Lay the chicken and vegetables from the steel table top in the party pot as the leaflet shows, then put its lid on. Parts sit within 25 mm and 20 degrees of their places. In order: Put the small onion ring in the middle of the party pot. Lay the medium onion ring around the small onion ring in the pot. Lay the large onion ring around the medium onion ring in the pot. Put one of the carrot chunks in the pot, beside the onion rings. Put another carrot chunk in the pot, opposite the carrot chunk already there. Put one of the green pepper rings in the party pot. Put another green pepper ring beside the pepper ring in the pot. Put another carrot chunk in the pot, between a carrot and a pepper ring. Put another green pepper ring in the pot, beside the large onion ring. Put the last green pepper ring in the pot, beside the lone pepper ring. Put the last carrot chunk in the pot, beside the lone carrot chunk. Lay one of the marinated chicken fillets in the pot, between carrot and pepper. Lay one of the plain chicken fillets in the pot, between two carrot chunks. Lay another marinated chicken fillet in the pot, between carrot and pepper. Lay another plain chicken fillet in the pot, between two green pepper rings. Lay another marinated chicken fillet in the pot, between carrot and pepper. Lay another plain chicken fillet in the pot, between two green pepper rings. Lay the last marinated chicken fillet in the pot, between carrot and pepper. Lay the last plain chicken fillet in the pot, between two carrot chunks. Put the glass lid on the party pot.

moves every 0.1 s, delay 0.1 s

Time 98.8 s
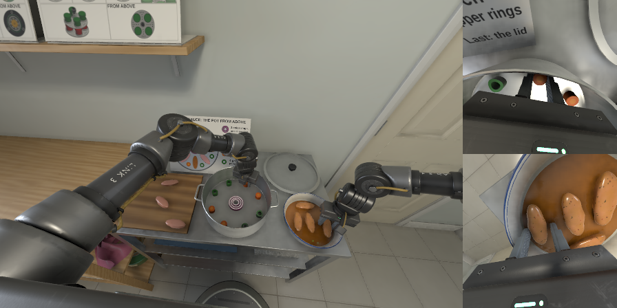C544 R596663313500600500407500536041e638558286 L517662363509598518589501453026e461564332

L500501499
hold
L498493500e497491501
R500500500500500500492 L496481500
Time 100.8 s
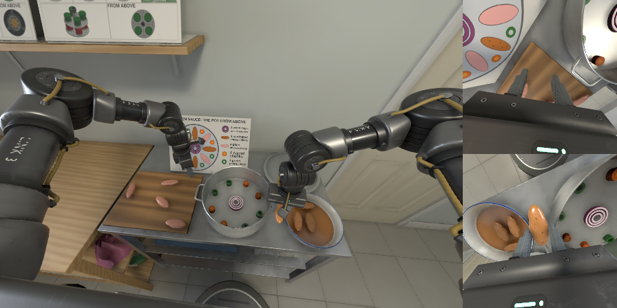C544 R540636316501600500402501521033e594540317 L449640365505600502532500405048e405538331

R447500505500495501500 L453521500500513503500e473518491
R448506503500495500500 L460520499500510502500e476518491
R451517501500496500500 L471518499500507502500e485516494
R458531500500496501500 L483515499
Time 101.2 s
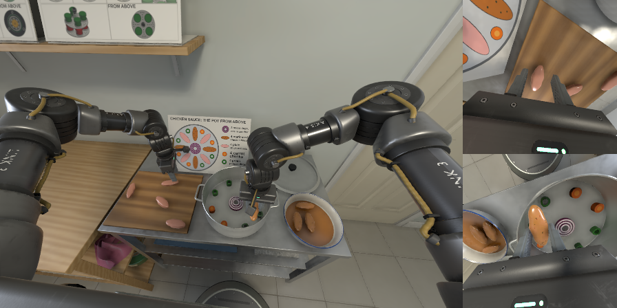C544 R517636318501600500401501515033e571540322 L429649366501600501513500401048e393546327

R471538501501497501500 L494510500
R485537501501498501500 L499504500500500500500
R494530500501498501500
R498524500
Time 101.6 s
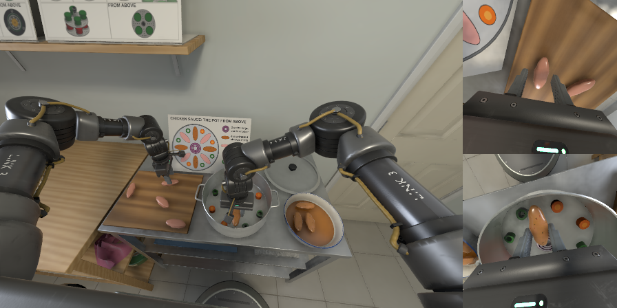C544 R503649318500600500401500510033e557552322 L425653365500600500510500401048e391549326

R500515500
R501507500 L500500500
hold
hold
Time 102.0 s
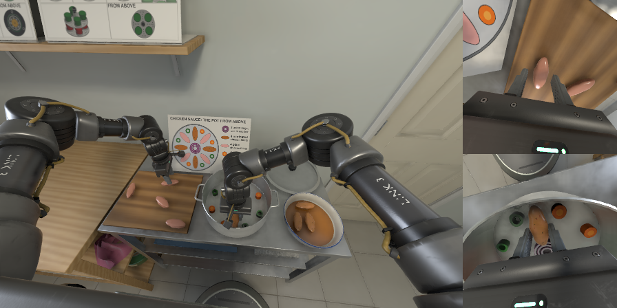C544 R502657318500600500400500509033e555558322 L424653365500600500510500401048e391549326

hold
R499505499 L500506499500498500500
R499510499 L500512498500496500500
R500513499 L500515498
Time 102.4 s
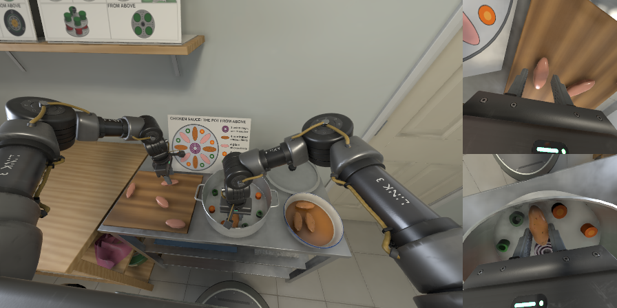C544 R502657318500600500400500509033e555558322 L424654365500600500511500401048e391550327

R500512500 L500514499500498500500
R500509500 L500512499
R500506500500500500514 L500508499500499500479
R500503500500500500508
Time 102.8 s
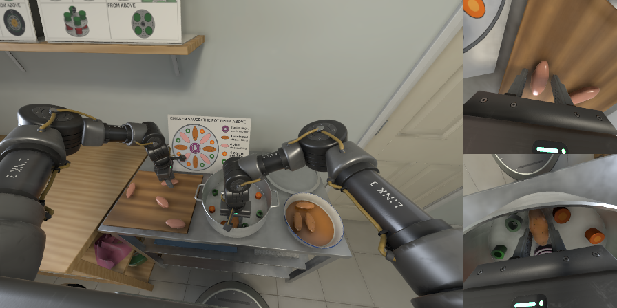C544 R502662318500600500400500509033e555562322 L424660365500600500515500401048e392554327

R500501500 L501501499
L501500500
R501498500
R501490500 L500500500
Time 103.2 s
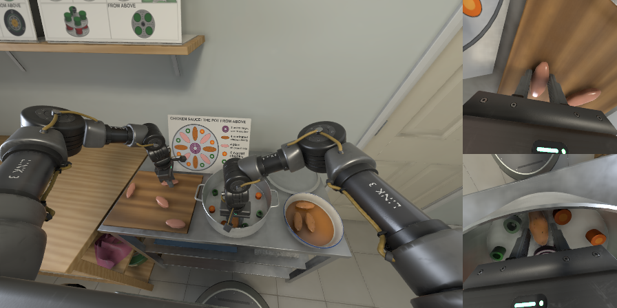C544 R502663318500600500400500509041e555563322 L425661365500600500515500401033e392555327

R502479501 L501498499500500500492
R508466502 L504490497
R517457502 L509480494
R527456502e528463500 L522474486500498500500
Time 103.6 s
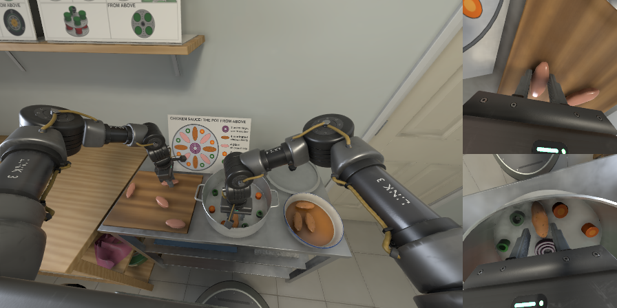C544 R504655319500600500400500509041e557556322 L425659364500600500515500401032e392554327

R535460501e535464498 L535472479500495500500
R540468501499501500500e539471495 L540473475500493500500
R543475502 L541475474500492500500
R548479503 L541477474499491500500
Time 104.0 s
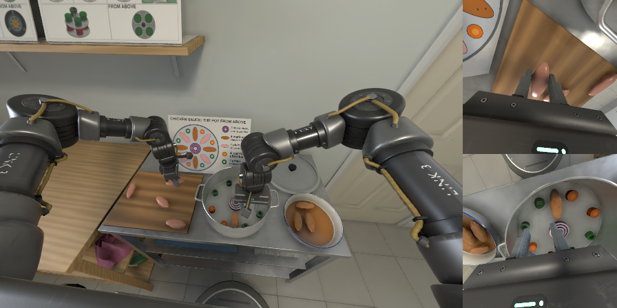C544 R517638320500600501400500510041e572542322 L438648357500600501521501402032e393547328

R551483504500501499500 L541478474499490500500e525485509
R553491503 L543478472499490500500
R553499502 L545477471500490500500
R552507502 L546480471500490500500
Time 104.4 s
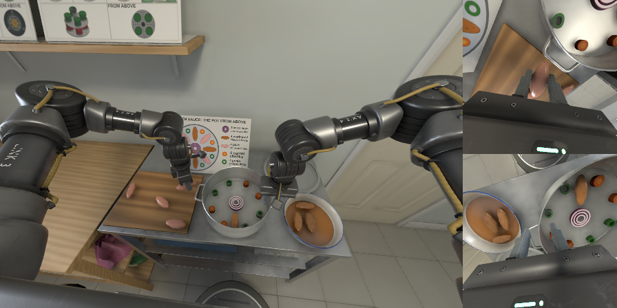C544 R538631321500600501401500511041e593536316 L455639345500600501535501406032e403542331

R550514504 L546483473499490500500
R547521504500501500500 L545488474499491500500
R543527502e533516482 L543493476500491500500e546489505
R542530502 L537505479500492500500e545491503
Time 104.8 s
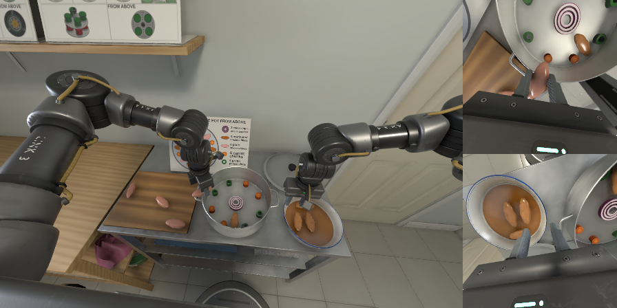C544 R560637322500600500401500511041e612540308 L475631333500600501548501412032e419538335

R540529502 L528518484500493500500e536507503
R534527502 L518534489499493500500e526526504
R525523503 L510545493500493499500e516538504
R514519503 L504545497500494499500e507542503
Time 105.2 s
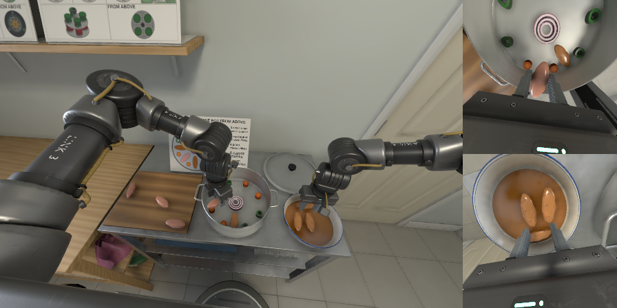C544 R576649323500600500401500512041e623548301 L487638326499600500558501418032e435541336

R506515501 L501537499500495499500e503536502
R502508500 L499527500
L499518500501499500500
L499509500
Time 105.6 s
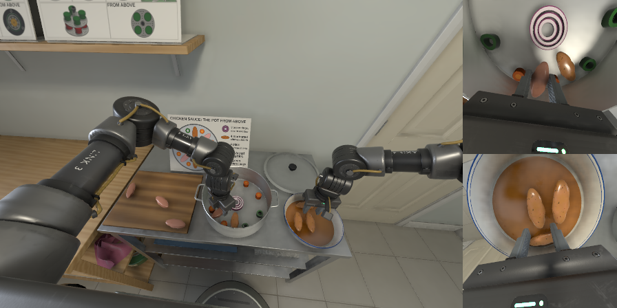C544 R581655323500600500401500512041e626552299 L489654325500600500563500423032e438555336

hold
hold
hold
hold
R500506502500502500500 L500505500
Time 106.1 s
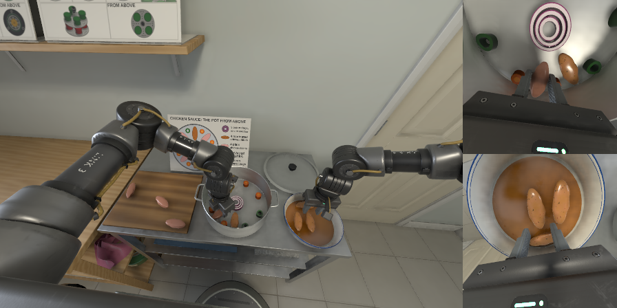C544 R581655323500600500401500512041e626552299 L489657325500600501564501423032e438557337

R500513504500504500500 L501510501
R501518503500504500500 L500512501
R501518501 L499512500
R500512494 L499509500
